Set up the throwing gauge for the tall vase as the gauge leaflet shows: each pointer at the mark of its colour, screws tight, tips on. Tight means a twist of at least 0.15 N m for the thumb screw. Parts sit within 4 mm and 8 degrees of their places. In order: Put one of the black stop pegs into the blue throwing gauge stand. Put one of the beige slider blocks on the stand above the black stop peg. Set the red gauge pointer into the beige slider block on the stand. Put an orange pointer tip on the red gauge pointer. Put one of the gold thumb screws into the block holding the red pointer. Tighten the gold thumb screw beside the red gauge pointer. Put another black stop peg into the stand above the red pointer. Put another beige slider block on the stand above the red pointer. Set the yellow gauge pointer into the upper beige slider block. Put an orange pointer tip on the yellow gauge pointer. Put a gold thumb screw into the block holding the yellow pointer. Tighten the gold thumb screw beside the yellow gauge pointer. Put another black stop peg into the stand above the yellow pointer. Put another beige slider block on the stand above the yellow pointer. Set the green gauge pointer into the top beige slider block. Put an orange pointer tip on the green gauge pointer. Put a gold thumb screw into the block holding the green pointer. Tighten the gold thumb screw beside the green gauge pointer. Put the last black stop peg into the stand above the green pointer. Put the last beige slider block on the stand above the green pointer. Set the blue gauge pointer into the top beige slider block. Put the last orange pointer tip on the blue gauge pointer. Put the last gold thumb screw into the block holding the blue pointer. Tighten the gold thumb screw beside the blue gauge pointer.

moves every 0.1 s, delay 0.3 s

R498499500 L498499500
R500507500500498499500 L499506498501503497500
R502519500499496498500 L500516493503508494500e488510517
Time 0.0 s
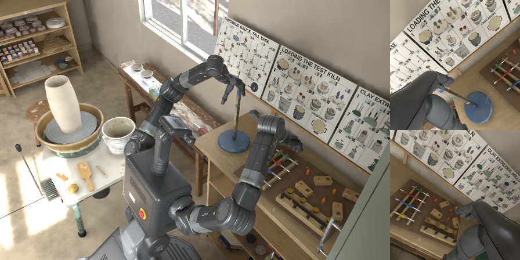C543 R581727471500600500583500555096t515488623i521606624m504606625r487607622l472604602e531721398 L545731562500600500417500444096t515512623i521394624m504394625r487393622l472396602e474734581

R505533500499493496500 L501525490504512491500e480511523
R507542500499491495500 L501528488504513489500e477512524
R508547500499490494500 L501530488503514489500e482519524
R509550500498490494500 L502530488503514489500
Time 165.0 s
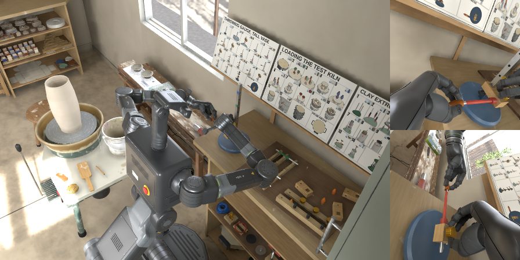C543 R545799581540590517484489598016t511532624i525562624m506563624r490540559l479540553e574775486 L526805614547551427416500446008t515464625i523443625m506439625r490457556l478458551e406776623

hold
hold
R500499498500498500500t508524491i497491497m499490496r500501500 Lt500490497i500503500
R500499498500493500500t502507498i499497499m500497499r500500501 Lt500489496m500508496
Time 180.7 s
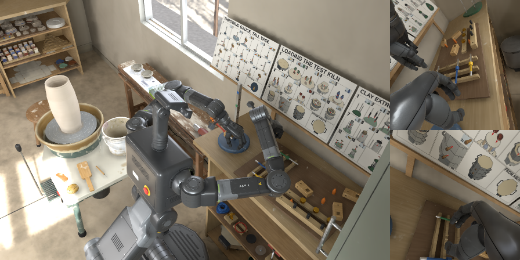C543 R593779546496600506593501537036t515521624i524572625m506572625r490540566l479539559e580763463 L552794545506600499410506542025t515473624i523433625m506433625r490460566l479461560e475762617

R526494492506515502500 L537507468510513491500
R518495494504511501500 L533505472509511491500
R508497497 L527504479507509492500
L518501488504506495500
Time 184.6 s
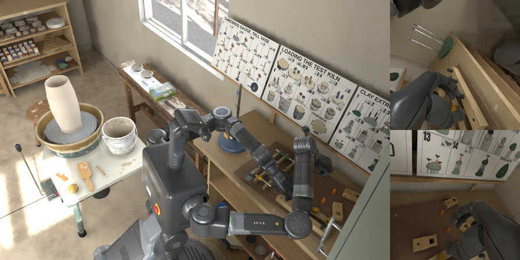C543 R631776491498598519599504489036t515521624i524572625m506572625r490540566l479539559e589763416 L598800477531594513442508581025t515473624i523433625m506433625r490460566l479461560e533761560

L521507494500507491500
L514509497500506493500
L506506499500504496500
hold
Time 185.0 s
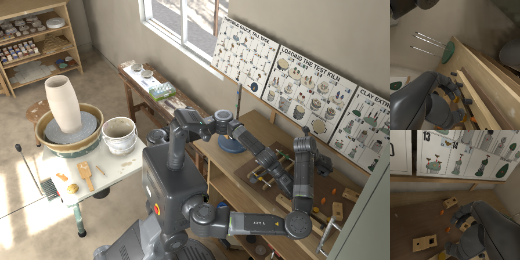C543 R632776491498598519599504489036t515521624i524572625m506572625r490540566l479539559e589763416 L607801474542590511451513586025t515473624i523433625m506433625r490460566l479461560e535764557

hold
hold
L498507499500500499500
L497516499
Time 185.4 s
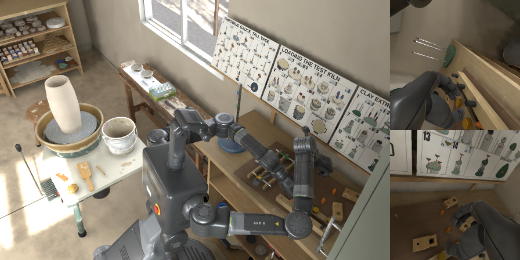C543 R632776491498598519599504489036t515521624i524572625m506572625r490540566l479539559e589763416 L611803473548587508457515589025t515473624i523433625m506433625r490460566l479461560e535767556

L497520499501500499500
L498517500501500498500t500498500i500502500m500503500
L498509500t500496500i500504500m500505500
L498503501500500500500i500505500m500505500
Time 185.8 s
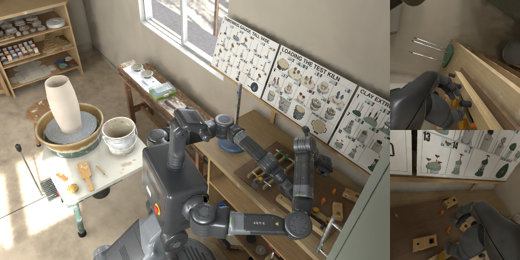C543 R631776491498598519599504489036t515521624i524572625m506572625r490540566l479539559e589763416 L611807472549587508457516589025t515473624i523433625m506433625r490460566l479461560e535770556

Lt500496500i500505500m500505500
L499499501499500501500i500505500m500505500
Lt499497500i500505500m500505500
Lt499497500i500505500m500505500
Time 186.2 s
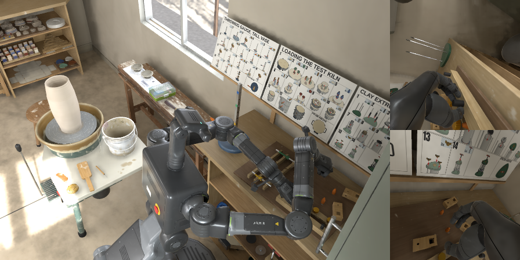C543 R631776491498598519599504489036t515521624i524572625m506572625r490540566l479539559e589763416 L611812472550586509457515589017t515470624i523438625m506438625r490460566l479461560e535773556

L499498500t500496500i500505500m500506500
L499498500500500501500t500501500i500505500m500500499
L499495500t500497499i500502499m500503498
L499490501t501489497i499503498m500505497r500500498l500500498
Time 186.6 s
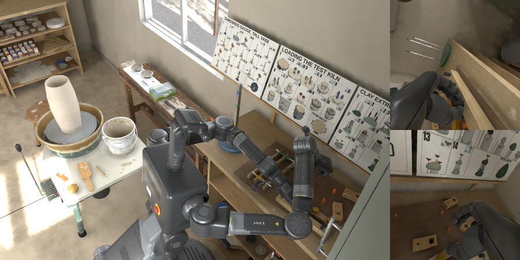C543 R631776491498598519599504489036t515521624i524572625m506572625r490540566l479539559e589763416 L611812472549587508457516589009t515467624i524443626m506443626r490460566l479461560e535773556

L498483501t502483495i499505498m499508497r500500497
L498478500t501487496i499504498m499506498l501500497e501485500
L498474500i499506498r500500497
L499474500m500507497r500500497l501499497
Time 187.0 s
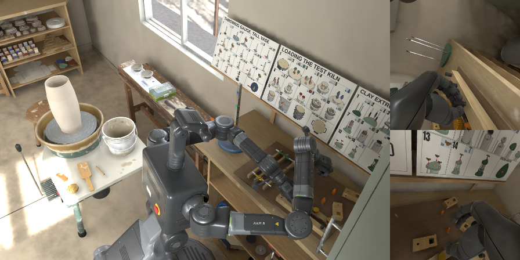C543 R632776491498598519599504489036t515521624i524572625m506572625r490540566l479539559e589763416 L611809473548587508457515589007t515467624i524445625m507444625r490459565l479461559e535772556

L499482500r500500497
hold
Lr500500497l500500498
hold
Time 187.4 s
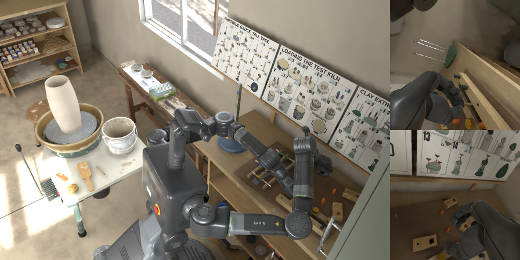C543 R631776491498598519599504489036t515521624i524572625m506572625r490540566l479539559e589763416 L611801472548587508457515589006t516465624i524445625m506444626r490460562l479460556e535766556

hold
L489493509499496504500t500489497r499499498l500499498
L479487517498492509500
L472482524497489512500t500488496
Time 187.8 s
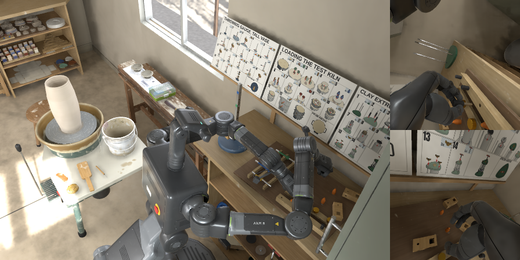C543 R632776491498598519599504489036t515521624i524572625m506572625r490540566l479539559e589763416 L611799472548587508457515589006t516465624i524445625m506444626r491460558l479460553e535765556

L471482527496488514500t500486495i498506497m500507496r500499499l500499499
L472482531495487515500t500484494i498507497m499508496e486486523
L474485533494487514500t500484494r500498499e484488524
L476487535493487513500
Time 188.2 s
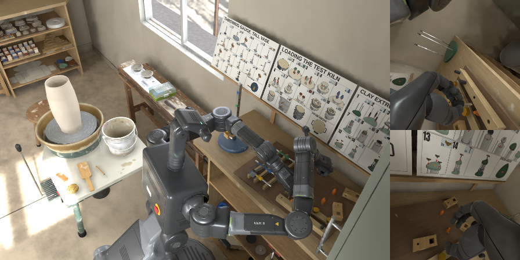C543 R631776491498598519599504489036t515521624i524572625m506572625r490540566l479539559e589763416 L602794480536593510445512583006t516465624i524446625m506444626r490459557l478459552e533762561

L476490536492487513500m500509496
L477494538491486512500
L478497539491486511500
L478500540490486510500
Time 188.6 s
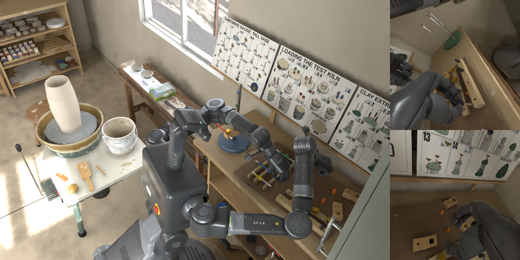C543 R631776491498598519599504489036t515521624i524572625m506572625r490540566l479539559e589762416 L592789493516599506429507571005t516465624i524446625m505444625r490457556l478458551e527757571

L478503540489486508500t500486495m500508496e468511531
L478506540488486507500t499488496i498506498m500507497e463511531
L478508540488486506500t499490497i499505498
L478510540487486505500m500506497
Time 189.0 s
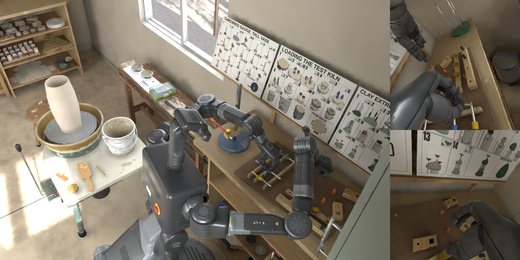C543 R632776491498598519599504489036t515521624i524572625m506572625r490540566l479539559e589762416 L582789509501600493416504554005t516465624i524446625m506444625r490457556l478458551e516760584

L477514538487486504500
L476516539487485503500
L474517538487485503500
L473518536487486502500
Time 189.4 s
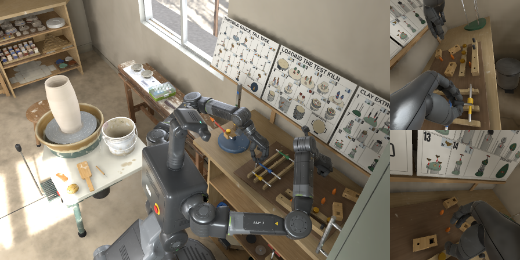C543 R631776491498598519599504489036t515521624i524572625m506572625r490540566l479539559e589762416 L574793525496597475407505535006t515466624i524446625m507444625r490457556l478458551e500766596

L472518534487486501500
L475517529489488501500
L480513522491491500500
L488507513495494500500
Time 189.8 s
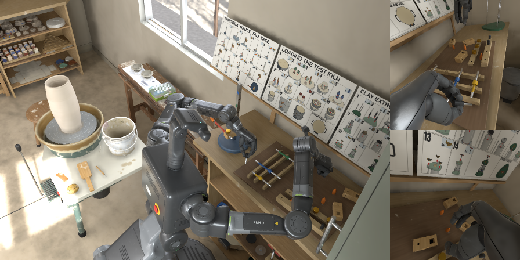C543 R631776491498598519599504489036t515521624i524572625m506572625r490540566l479539559e589762416 L564800539500590457401507514006t515466624i524446625m507444625r490457556l478458551e478774605

L495502504
L499500499500500501500
hold
hold
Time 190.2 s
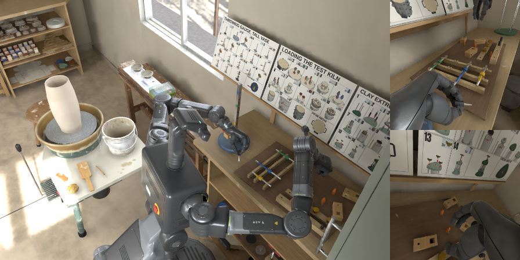C543 R631776492498598519599504489036t515521624i524572625m506572625r490540566l479539559e589762416 L557804547505585448400507501006t515466624i524446625m507444625r490457556l478458551e460776607

R498497499 L499496499
R498491499e499501505 L499491499e500496499
R498483499e497498507 L499485499500500499500e499494497
R499477499e495492508 L499479499e499490496
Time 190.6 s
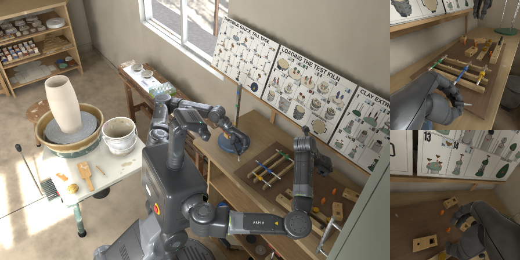C543 R631776491498598519599504489036t515521624i524572625m506572625r490540566l479539559e589762416 L557805547505585448400506501006t515466624i524446625m507444625r490457556l478458551e460776607

R498474499500500499500e495488508 L498475499e500488496
R499473499e495486508 L499472499e502487496
R499476499e495485507 L500475499t500488496i499503499e502487496
R500478499e495484505 L500478499e501486496
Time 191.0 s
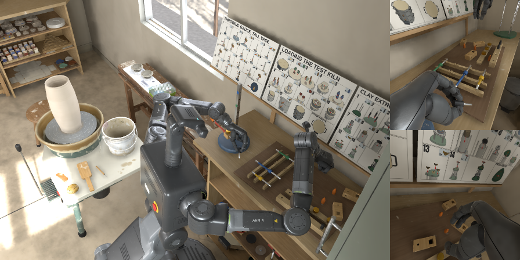C543 R631769491498598519599504489036t515521624i524572625m506572625r490540566l479539559e588761418 L557798547505585448400507501006t515466624i524446625m507444625r490457556l478458551e459773606

R500480499e495484504 L500480499e500485496
R500480499e495484504 L500479499e500484496
R499477499e495482505 L499477499e500483496
R499477499e496482505 L499477499e500483496
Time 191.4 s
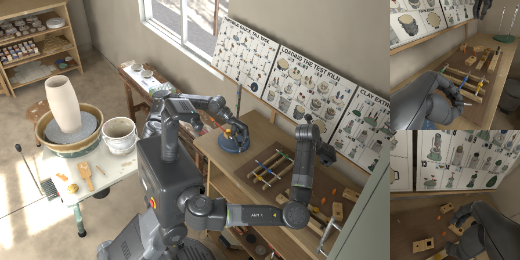C543 R631759491498598519599504489036t515521624i524572625m506572625r490540566l479539559e586754421 L557788547505585448400507501006t515465624i524446625m507444625r490457556l478458551e460767604

R500478500e496482505 L500478499e501483497
R500480499e496484505 L500479499e501484497
R500479499e496484505 L500478499e501484497
R499479499e497483505 L499478499e501484497
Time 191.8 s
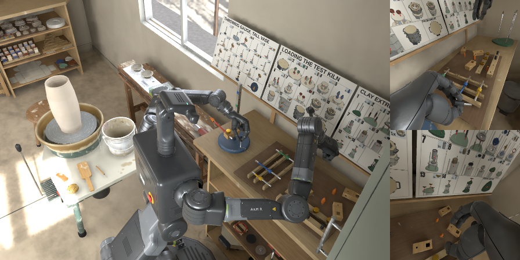C543 R631750491498598519599504489036t515521624i524572625m506572625r490540566l479539559e584747423 L557779547505585448400507501006t515465624i524446625m507444625r490457556l478458551e459761602

R499480499e497485506 L499480499e501486497
R500481499500500501500e497486507 L499480499e501487497
R500481499e497487507 L500481499e502487496
R499486499e497491506 L500486499e501489496
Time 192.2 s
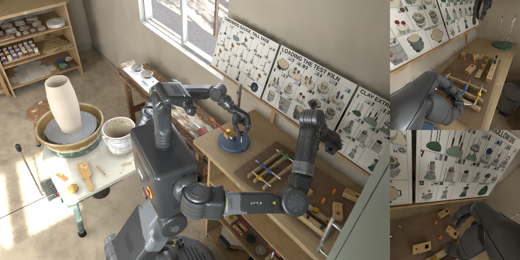C543 R631742492498598519599504489036t515521624i524572625m506572625r490540566l479539559e583740425 L557771547505585448400507501006t515465624i524446625m507444625r490457556l478458551e460754601

R499493499e497498506 L500492499e501496497
Re498503505 L499497499e501502498
hold
hold
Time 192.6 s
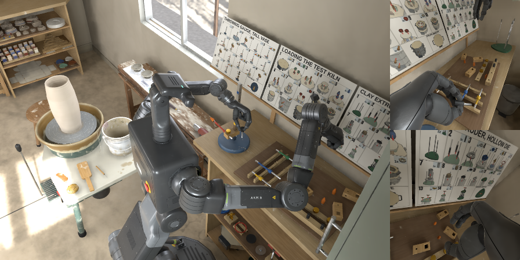C543 R631736492497598519599505489036t515521624i524572625m506572625r490540566l479539559e582735427 L557764547505585448400507501006t515465624i524446625m507444625r490457556l478458551e460749600

hold
hold
L488507501497498501500
L475516504493496501500
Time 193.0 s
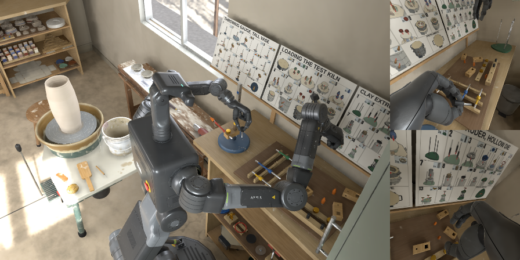C543 R631736492497598519599505489036t515521624i524572625m506572625r490540566l479539559e581736428 L557764547505585448400507501006t515465624i524446625m507444625r490457556l478458551e460749599

R499498499 L464523512488494501500
L460526520486493501500
L462527531485492501500t500488496i498505498m499507497
L468525538485491500500
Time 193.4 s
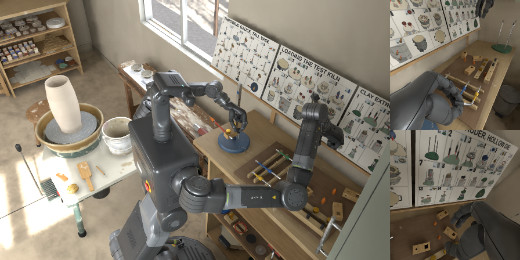C543 R631736492497598519599505489036t515521624i524572625m506572625r490540566l479539559e581736428 L551769548506582442400506497006t515465624i524446625m507444625r490457556l478458551e453749600

L477523547486490500500t501486495m499508496
L484519550487489499500t501484494i499506498
L490516553488489498500t501483494i499507498m500509496
L496514553490489498500t500489497i499505499m500506498
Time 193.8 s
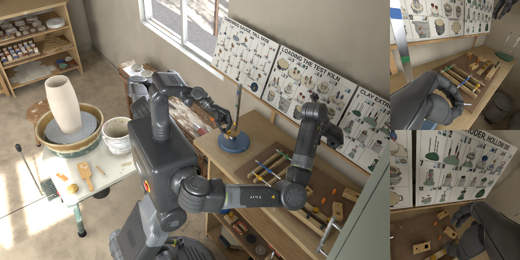C543 R631736492498598519599505489036t515521624i524572625m506572625r490540566l479539559e581736429 L538778560512569429401503486006t515465624i523446625m506444625r490457556l478458551e430742599

L502512553491488498500
L507511552491486497500t500488496i499505498m499507497
L512510547491485496500t500489496e510531494
L515509539492484496500t500487495m499508496e511534492
